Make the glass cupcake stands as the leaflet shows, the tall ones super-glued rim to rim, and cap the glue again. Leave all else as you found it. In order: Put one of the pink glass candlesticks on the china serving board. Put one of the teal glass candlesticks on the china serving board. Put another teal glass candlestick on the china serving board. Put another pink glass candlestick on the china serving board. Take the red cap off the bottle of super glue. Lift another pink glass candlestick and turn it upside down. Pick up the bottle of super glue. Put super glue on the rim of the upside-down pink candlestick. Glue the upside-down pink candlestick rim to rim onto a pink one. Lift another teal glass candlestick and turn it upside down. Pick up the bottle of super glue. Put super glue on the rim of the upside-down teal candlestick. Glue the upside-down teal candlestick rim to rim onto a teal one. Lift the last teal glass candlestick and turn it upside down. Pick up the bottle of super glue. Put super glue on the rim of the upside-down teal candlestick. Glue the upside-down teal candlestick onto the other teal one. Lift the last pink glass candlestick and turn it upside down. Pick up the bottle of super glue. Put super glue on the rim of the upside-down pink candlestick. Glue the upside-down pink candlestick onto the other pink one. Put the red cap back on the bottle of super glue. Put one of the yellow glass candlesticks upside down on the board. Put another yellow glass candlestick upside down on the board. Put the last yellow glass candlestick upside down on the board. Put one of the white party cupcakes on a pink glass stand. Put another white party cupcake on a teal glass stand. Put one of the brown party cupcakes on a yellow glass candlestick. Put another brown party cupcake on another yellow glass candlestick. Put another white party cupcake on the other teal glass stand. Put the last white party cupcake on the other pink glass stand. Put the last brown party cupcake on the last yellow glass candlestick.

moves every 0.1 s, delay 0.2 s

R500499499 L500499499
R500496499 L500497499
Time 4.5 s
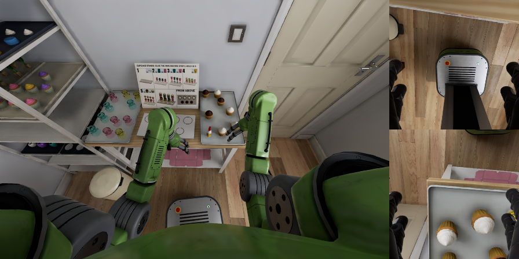C556 R560649340500600500400500491126t518426647i518574647m482574647r482426647e546613270 L468649321500600499600500507126t518574647i518426647m482426647r482574647e447612252

R500490499e500491500 L500490499e500491500
R500482499e500483500 L499482499e500483500
R500475499e500477500 L499475499e500476500
R499474499e500476500 L500475499e500476500
R499476499e500476500 L500476499e500477500
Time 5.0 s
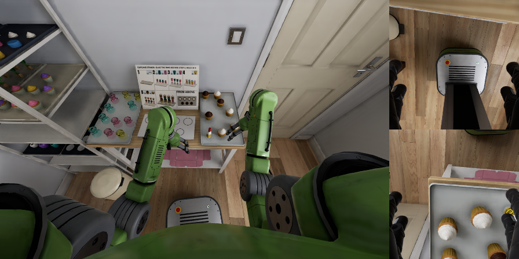C556 R566643339500600500401500490126t518426647i518574647m482574647r482426647e553608269 L473643318500600499600500508126t518574647i518426647m482426647r482574647e453607249

R500480499e500480500 L500480499e500480500
R500487499e500487499 L499488499e499486499
hold
L500499499
hold
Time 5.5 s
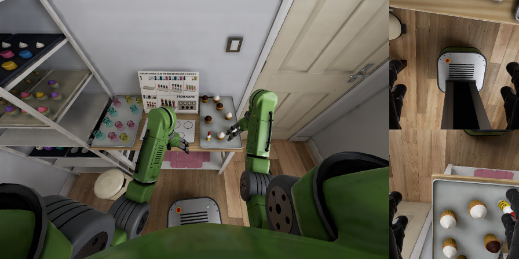C557 R564649339500600499401500490126t518426647i518574647m482574647r482426647e551614268 L472650318500600499600500508126t518574647i518426647m482426647r482574647e452613248

hold
hold
B503502499
B511509497
R499500500 B523518493
B535527490
